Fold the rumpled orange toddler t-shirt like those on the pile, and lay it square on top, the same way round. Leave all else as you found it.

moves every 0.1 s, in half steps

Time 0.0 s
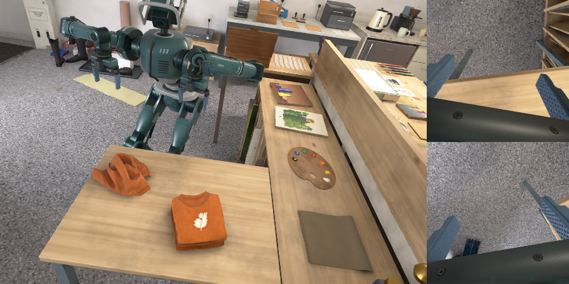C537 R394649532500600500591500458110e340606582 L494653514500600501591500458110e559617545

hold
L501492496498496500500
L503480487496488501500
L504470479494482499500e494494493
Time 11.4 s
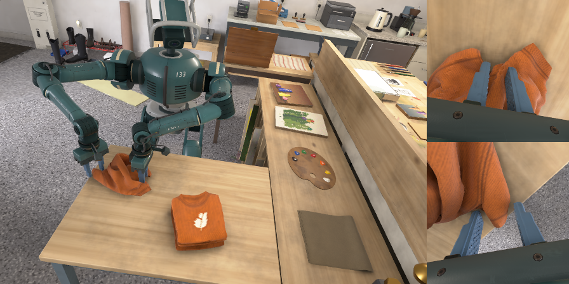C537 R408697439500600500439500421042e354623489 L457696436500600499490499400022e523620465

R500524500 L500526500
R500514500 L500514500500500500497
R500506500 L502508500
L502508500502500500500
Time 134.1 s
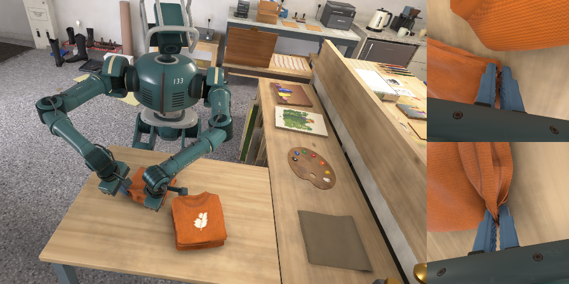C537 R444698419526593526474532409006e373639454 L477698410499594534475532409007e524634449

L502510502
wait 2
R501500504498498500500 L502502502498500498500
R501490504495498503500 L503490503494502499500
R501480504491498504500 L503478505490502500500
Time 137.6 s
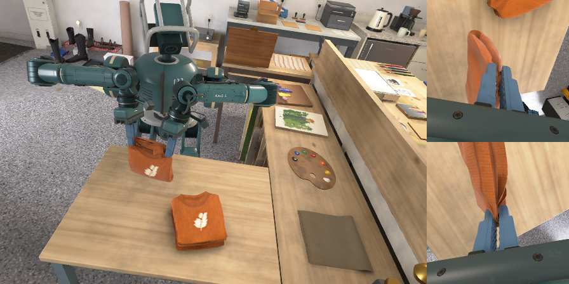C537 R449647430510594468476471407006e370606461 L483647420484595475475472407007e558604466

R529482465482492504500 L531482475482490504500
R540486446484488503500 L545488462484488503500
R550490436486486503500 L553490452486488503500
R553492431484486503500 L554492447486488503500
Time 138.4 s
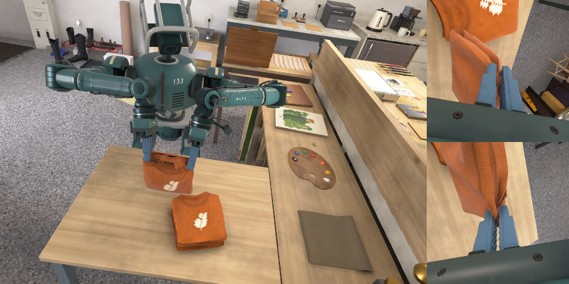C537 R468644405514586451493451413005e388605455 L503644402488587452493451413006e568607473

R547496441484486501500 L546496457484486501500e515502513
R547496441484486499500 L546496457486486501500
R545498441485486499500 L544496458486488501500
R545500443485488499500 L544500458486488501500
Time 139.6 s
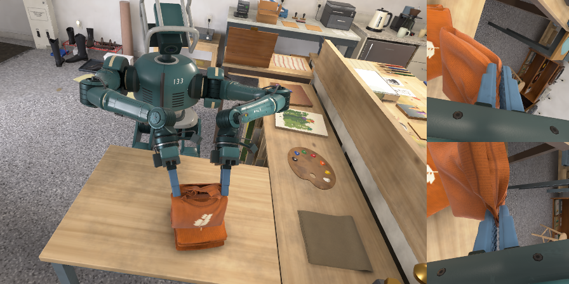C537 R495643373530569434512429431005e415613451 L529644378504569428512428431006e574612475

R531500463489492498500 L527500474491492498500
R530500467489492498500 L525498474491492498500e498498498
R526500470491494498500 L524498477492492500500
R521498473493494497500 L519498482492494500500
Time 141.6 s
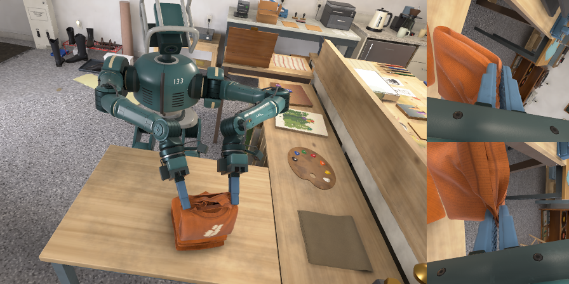C537 R501644364535563431515423438005e426618452 L535644372510564424515423438006e573613475

R499526494496500499500 L500526498496498499500
R499526494496500499500 L500526498496500499500
R500526498 L500526500496500499500
R498526502498500498500 L498528502496500501500
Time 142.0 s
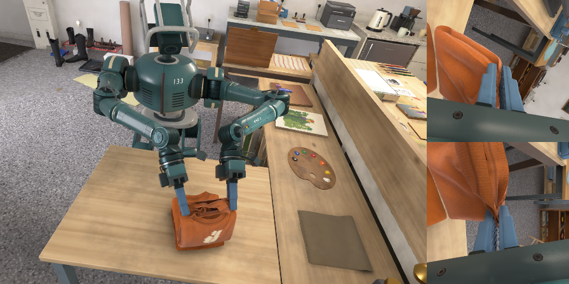C537 R501650364536561430515422439005e424621451 L535650372510562422515421440006e574616474

R496524511496500501500 L498526511
R494524520498500500500 L496524521
R492524530 L492524530
R489524535 L491526535
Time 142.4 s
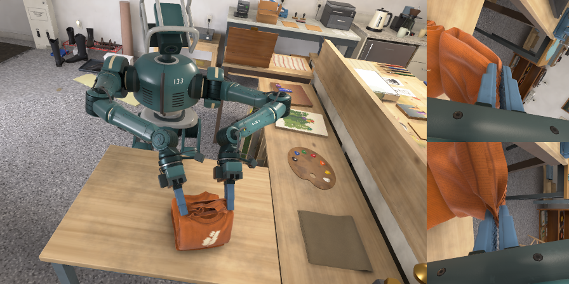C537 R500655368536560429515421440005e419621449 L534655377510561421515421441006e576618476

R491526535 L493526534e511502512
R493526532 L493528532
R492528530 L492526530
R492526530 L493530532
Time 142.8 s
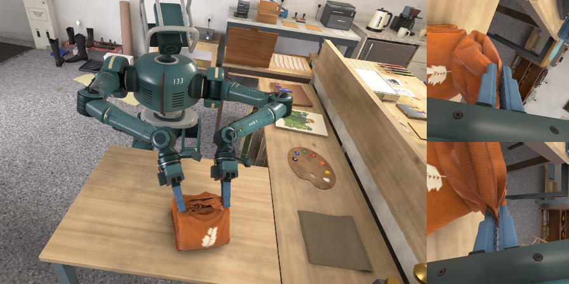C537 R498661375536560429515421440005e412622448 L532661384510561421515421441006e579620479

R492528530 L492528530
R492528530 L494528530
R492528530 L494528528
R494528528 L494528528
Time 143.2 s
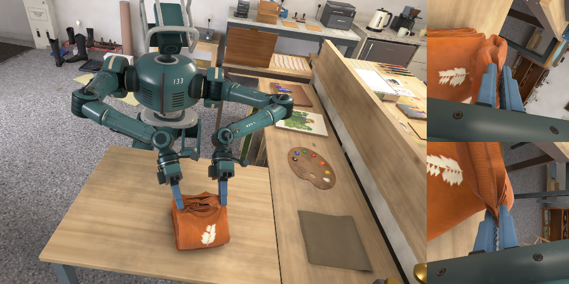C537 R497667382536561429515421440005e408623448 L530667390510561421515421441006e581622481

R493528526 L494528528
R493526524 L493528526
R495524524 L495526524
R494524522 L496524521
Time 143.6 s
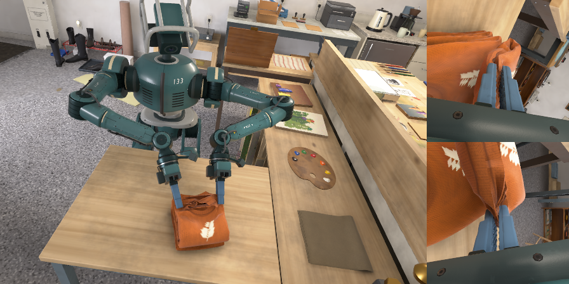C537 R495672387536561429515421440005e405625448 L529672395510561421515421441006e582625482

R496524519 L496524519
R496520517 L496520517
R497518515 L495518515
R497516513 L497516513
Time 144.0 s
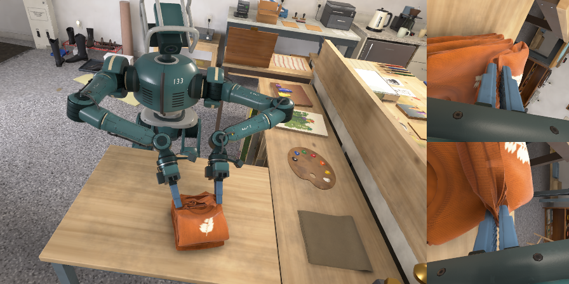C537 R494676391536561429515421440005e403627447 L528677399510561421515421441006e583627483

R498512509 L498510509
hold
L500500500
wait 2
R498502502 L498504502
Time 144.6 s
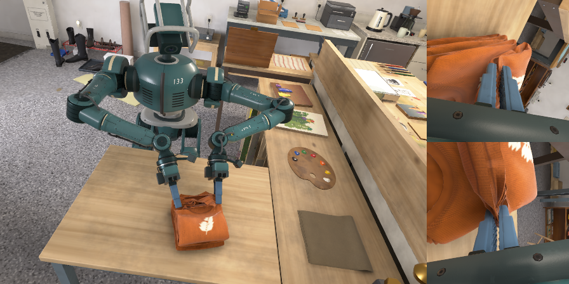C537 R494677391536561429515421440005e403628447 L528677400510561421515421441006e583627483

R497508507498502500500 L499508506
R496512511 L498512511502500498500
R497514513 L497514513
R495512513500500502500 L495514513
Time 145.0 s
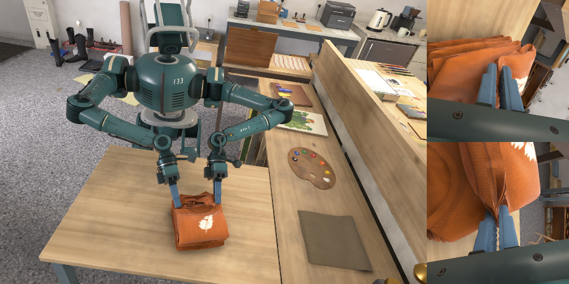C537 R494679393535560428514421441005e402629447 L527679402511561422514421440006e583628483

R495512515 L497514515e498498498
R495510515 L497512517e503498503
R496510517e498496500 L496508517
R495510515e500498500 L497510517
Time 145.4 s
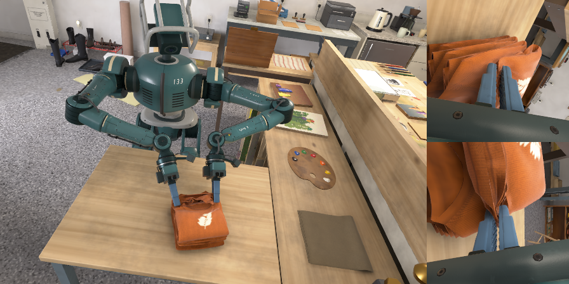C537 R493681396535560428515421441005e401629447 L527681405511561421514421441006e583628483

R497508513 L499512515
hold
hold
R500504502
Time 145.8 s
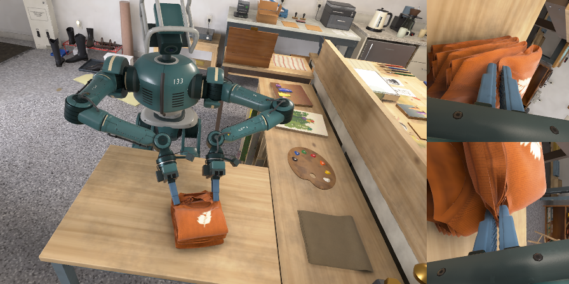C537 R492682398535560428515421441005e401629447 L526682406511560421514420441006e584629484

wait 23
L500506502
R500498500 L500502502
R500492500 L500496502
R500490502 L500492502
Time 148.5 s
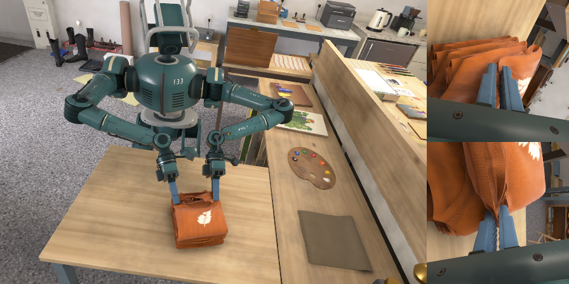C537 R492681398535561429515421440005e401629447 L526681406511561421514421441006e584629484

R501490504 L501492504
R499492506 L500494508
R498496509 L498496511
R496500511 L496498509
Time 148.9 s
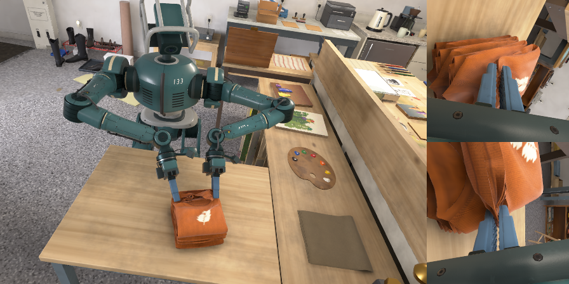C537 R492680399535561429515421440005e400628447 L526680408511561422514421440006e584628485

R498500509 L497500507
L499500504
R498500502
hold
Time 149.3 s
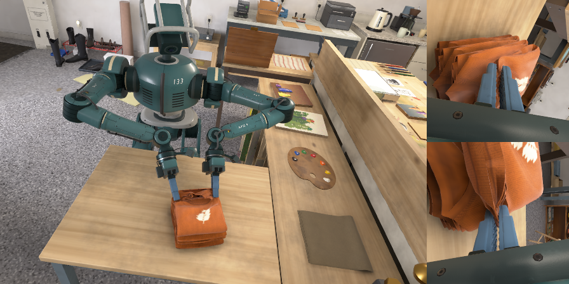C537 R492680401535561429515421440005e400628447 L526680409511561422514421440006e584628485

hold
R502498498500500500510 L500498500500500500505
R501496496500500500514 L502496498500500500512
R501494496 L501494496
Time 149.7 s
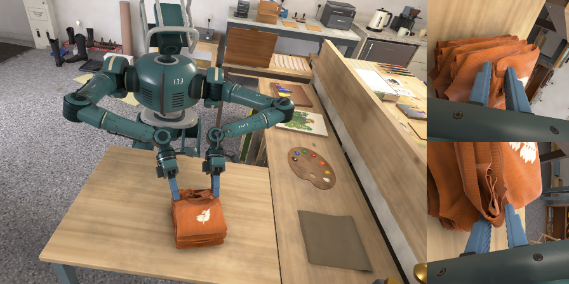C537 R492679400535561429515421440019e400628447 L526680409511561422514421440018e584628485

R501494496500500500506 L501494494500500500506
R501494494 L501494494
R501494496500500500505 L501494496500500500505
R501494496 L501494496
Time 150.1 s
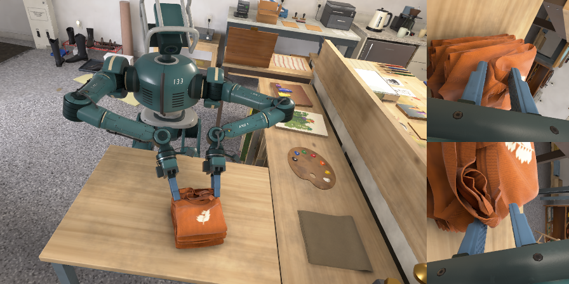C537 R492678399535561429515421440030e400627448 L526678408511561422514421440029e584627485

R502494498
L500498498
hold
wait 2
R499502504 L499500506
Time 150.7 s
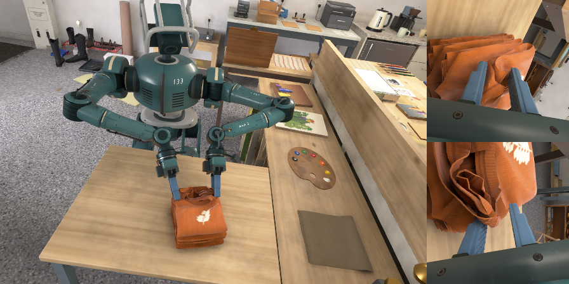C537 R492677399535561429515421440030e400627448 L526678407511561422514421440029e584627485

R496502511 L497500513
R496502517 L496500519
R494502520 L496502521
R494502522 L497502523500500502500
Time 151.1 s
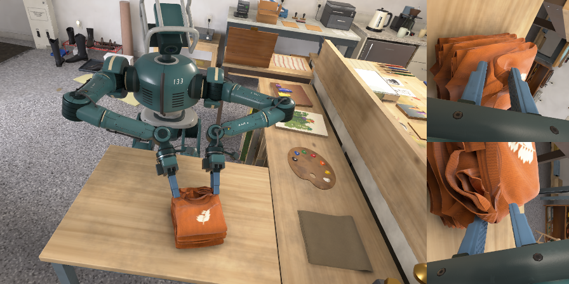C537 R491678402535561429515421440030e399627448 L525678411511561422514421440029e585628486

R493502524 L495502524
R493502526500500498500 L493500526
R494502528 L492502528
R494504528 L494502530
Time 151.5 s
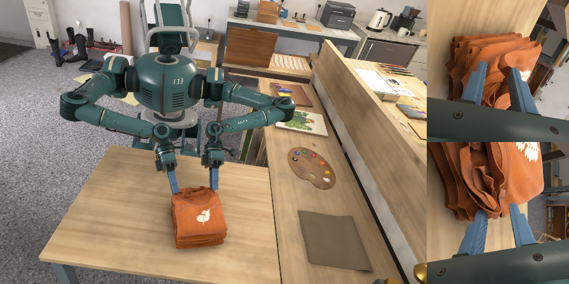C537 R490678408536560428514421440030e397627448 L524678416510562422515421440029e586628487

R494502530 L494502530
R493502532 L493500532
R491500535e496490501 L491500535e500492502
R491498535e496488501 L493498534e498494502
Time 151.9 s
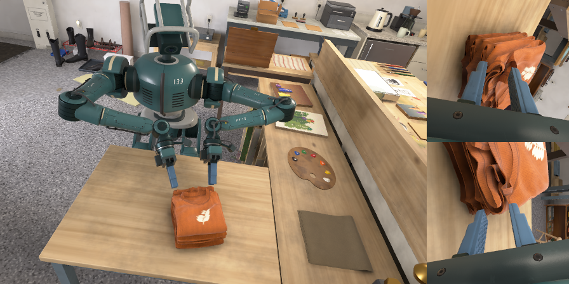C537 R488678414536560429514421440030e396627448 L522678423510562422515421440029e586628488

R493494532500500502504e496492501 L492496530500500500504
R493490526502500502500e494490501 L494496522
R494486522505498503500e498486502 L496494511502500500500
R496490511504500501500
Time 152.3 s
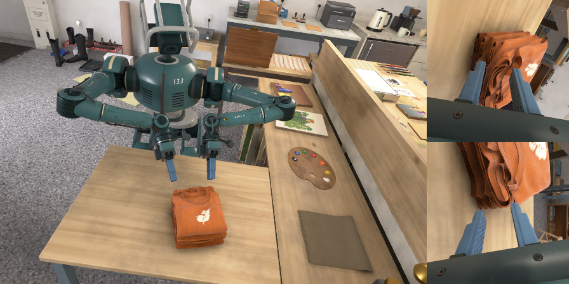C537 R487676420535562430515422439034e395624448 L521677428510562422515422440033e586628488

L500500500502500500500
R500502500
hold
hold
hold
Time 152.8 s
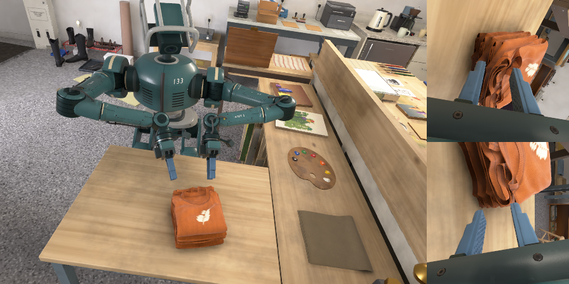C537 R487676421535562430515423438034e395624448 L521677428510562423515422439033e586627488

R498486498507500503509 L502482498507500503509
R491470498515500505522 L501464494515500503522
R487454497520500506500 L502450491521500504500
R481450498524500507525 L500448492526500505526
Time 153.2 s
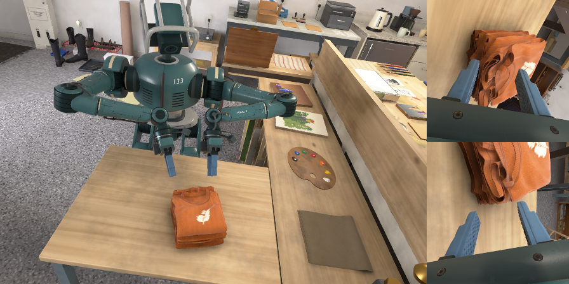C537 R485671420533569436517429432056e393619449 L521671427509569429516428432054e587623490

R476446495526500509500 L502442491528498506500
R470444494527502511522 L502440491530498506524
R465442491527502513500 L502440489530498506500
R463442490527504513520 L502442489529500504521
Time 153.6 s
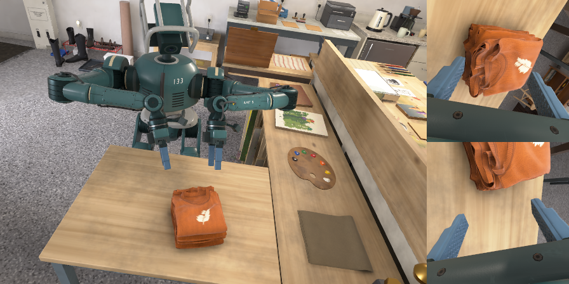C537 R479659419527582450521445419087e389612452 L522658425506583445520445419087e585617489

R461446488527504513500 L502446489528500504500
R461450488525502511514 L502452491526498505514
R465458487521502510500 L502458491521498504500e481472486
R469466488516502509500 L501468494517500503500
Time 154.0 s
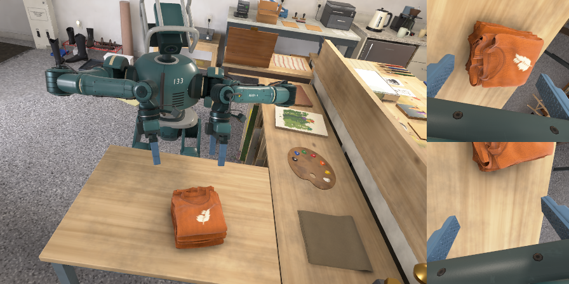C537 R471648416519592465523462410110e388608453 L522648423503592461522462410110e581611485

R482482494 L499482496511500502500
R493494497
R500500498500500500500 L500500500
hold
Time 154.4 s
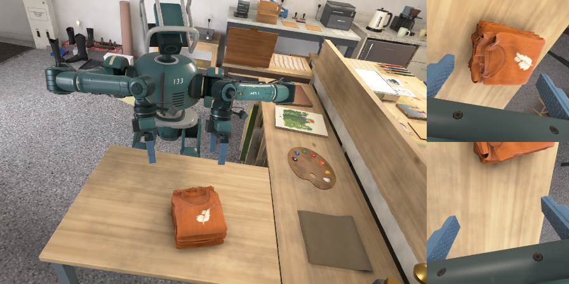C537 R468646415517594469523466409110e388607454 L522646422502594466523466409110e579609484

hold
R513514495498500498491 L501514494496500499490
R528528490497498495476 L502528489494500499476
R541542483496498493500 L503540485492500502500
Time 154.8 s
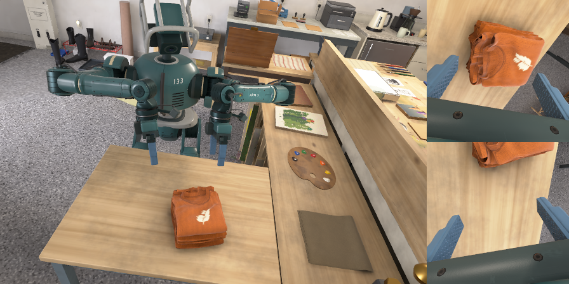C537 R471648414518593468523464409094e390608453 L522648421503593464522464409095e580611484

R547546482494498491476 L503546483492502502474
R553550480492498490500 L502550481490502502500
R555552478492496490479 L502552481490502502478
R553552480494496489500 L502550481490502502500
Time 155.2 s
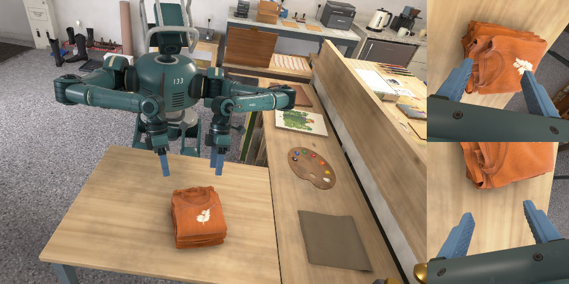C537 R482659410525590464522459412062e396614450 L523659417501591458522458412061e582616485

R549548481494496489485 L503548483490502502485
R543540483494498491500 L503542485490502502500
R536532486494498493500 L501534487492500500500e502508502
R521518493e512504499 L500518492
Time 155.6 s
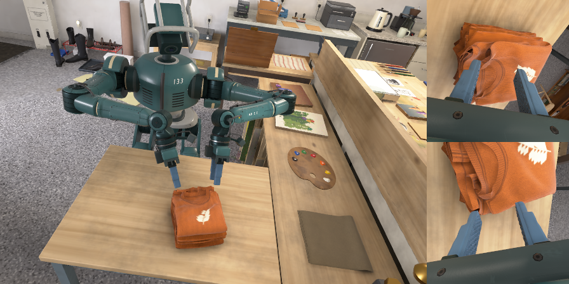C537 R491668406531587461521454414047e402621448 L523668414500588452521453414046e583620485

Re502500500
L500500500
hold
hold
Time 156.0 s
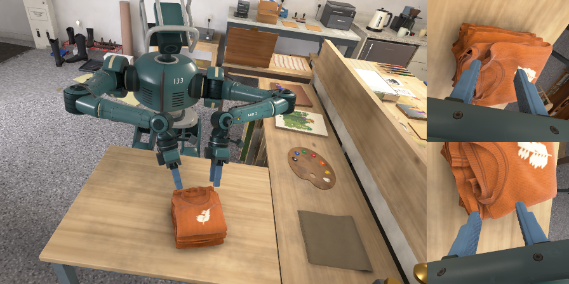C537 R492668406532586461521453414047e402620448 L523668414500587451521452415046e583619485

hold
R499504494506500501500 L502502498507500503500
R500506490513500503500 L503506493513500503500
R501510487520500506500 L502510491519502504500
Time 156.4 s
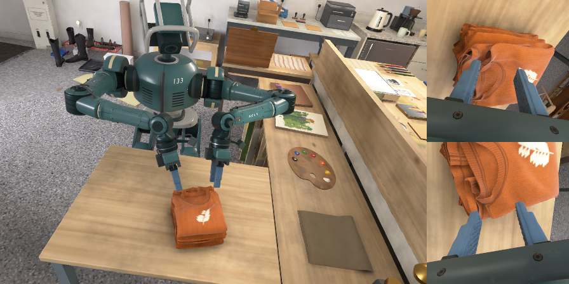C537 R492669406531587463521456413047e403621448 L524669413499589454522455413046e583619484

R502512489522500506500 L502510491524502505500
R502516489524500507500 L503514493526500505500
R502518489526500507500 L503518493526500505500
R500520492526500507500 L501520496526500505500
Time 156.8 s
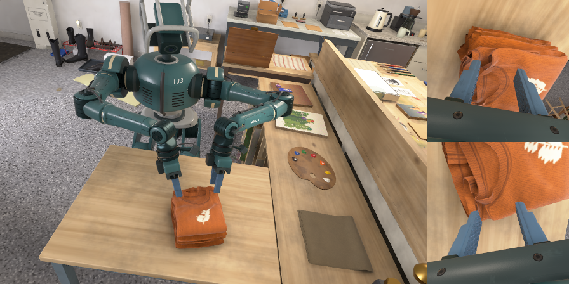C537 R492672403526594481523474406047e411624448 L524672412495596472523474406046e579619480

R499520496522500508500 L501520496524500505500
R502522498515500505500 L502522498517500504500
R502524498511500504500 L502524498511500504500
R500526498509500502500 L500526498509500502500
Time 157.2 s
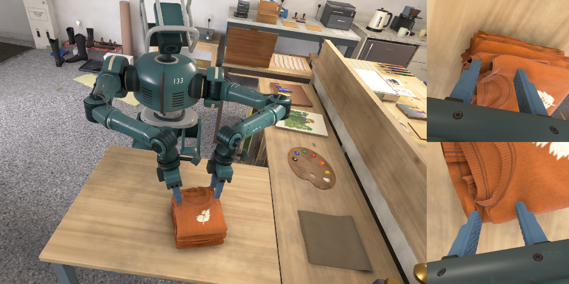C537 R492677402522597493524488404047e418627448 L525677411492599485523488404046e577621476

R500524500506500501500 L500526498506500501500
R500524500504500501500 L500522500506500501500
R500520500504500501500 L500520500
L500512500
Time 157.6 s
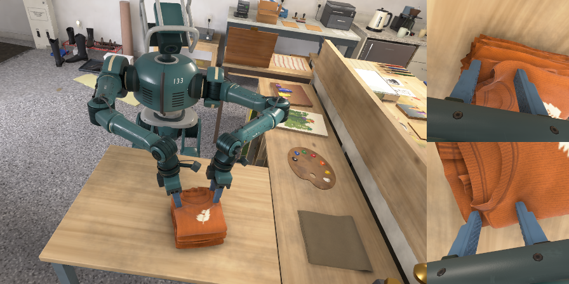C537 R492682402522598497524492403047e420630449 L524682411491599490523492403046e576623474

R500504500
hold
hold
R500502502500500500495 L500500502500500500496
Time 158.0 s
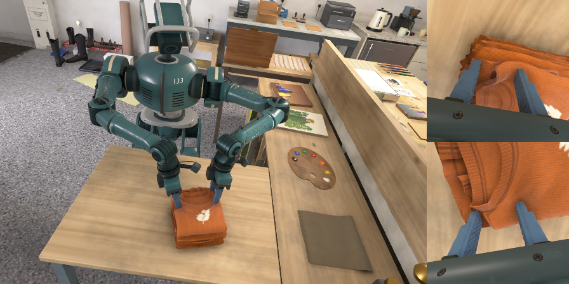C537 R492682402522598497524492403047e420630449 L524682411491599490523492403046e576623474

R499502504498500500490 L501500504500500500490
R499502504 L499502504
R499502504498500500497 L499502504498500498497
R499502504498500498500 L499500504496500499500
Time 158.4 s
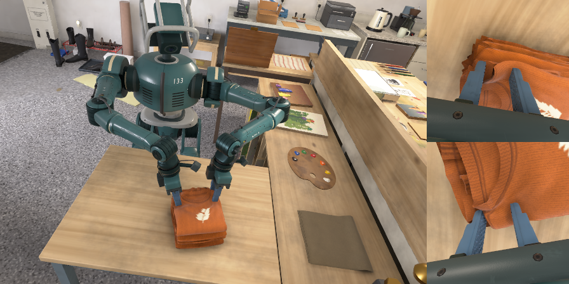C537 R492682403522598496524490403034e419630448 L524682412492599488523491403033e576623475

R499500504498500498497 L499500504496500499497
R499502504498500500500 L499500504
R499502504498500500500 L499500504498500500500
hold
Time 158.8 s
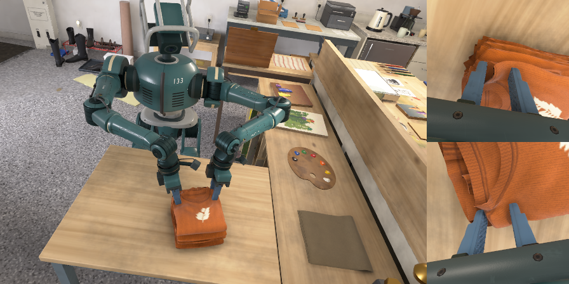C537 R492682404522597494524488404031e417630448 L524682413492599486523489403030e577623476

hold
hold
hold
R498502502498500498494 L500502502498500498496
R499502506496500499490 L499502504498500498490
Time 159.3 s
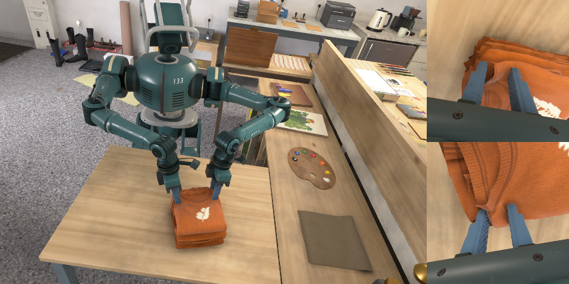C537 R492682404523597493524487404022e416630448 L524682413493599485523487404024e578623476

R497502507496500499500 L497502507496500499500
R499502506494500499494 L497500507491500498495
R499502504489500498500 L499500506489500498500
R499502506487500497495 L499502506489500498495
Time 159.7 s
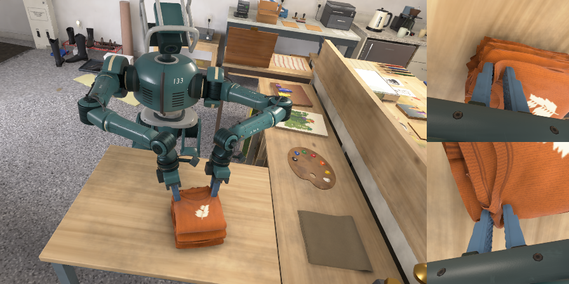C537 R491682405524596487524481405012e412629448 L524682414494598479523481405011e579623478

R499500506491500498500 L499502506491500498500
R497500507496500499496 L499500506496500499496
L499500506
R499500504
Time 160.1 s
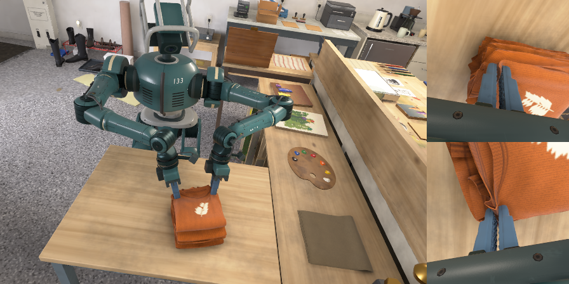C537 R491682406525595483524477406005e409628447 L523682416494597476523478405005e580624480

R499500504 L498502502
hold
hold
R500502500502500500495 L500502502
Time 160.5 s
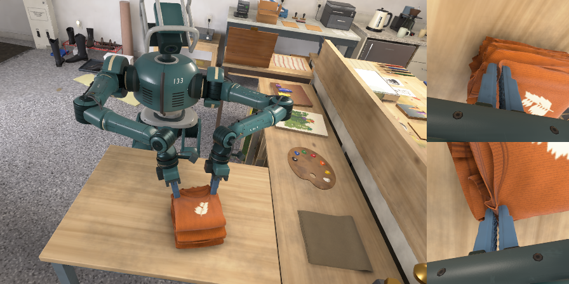C537 R491682407525595483524477405005e409628447 L523682416494597476523478405005e580624480

hold
R500500502 L500502502
hold
hold
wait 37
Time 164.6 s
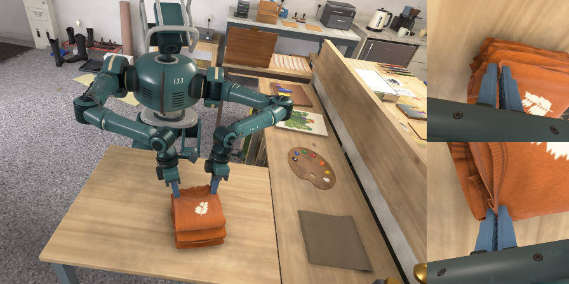C537 R491682407525595484524478405003e409628447 L523682416494597476523478405005e581624480

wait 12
R500498500502500502500 L500498500502500500500
R500494500505500503500 L500494500506500499500
R500492500507500503500 L500492498508500500500e492488493
R500492500507500503510 L498492498506500501505
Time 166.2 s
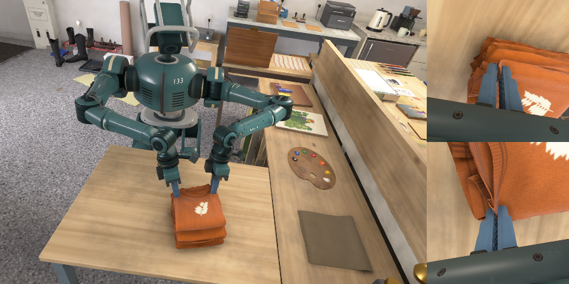C537 R491681407524596487524481405003e410628447 L523681416495598479523481405005e580623479

R500494502507502503505 L498494500506500501500
R501496504507500503504 L498498502507500503507
R499500504506500501500 L499500504509500502500
R497500507509500502521 L499500506509500502513
